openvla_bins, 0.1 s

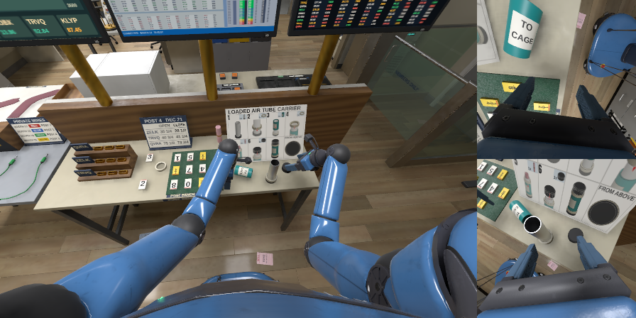R 253 15 833, -38 13 91, 75 -54 39, 77. L -53 94 879, -7 60 80, 0 80 -60, 82. Base. Camera 848, 0 -61 -79

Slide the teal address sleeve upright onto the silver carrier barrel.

128 128 128 128 128 128 210 128 128 128 128 128 128 223 137 137 121
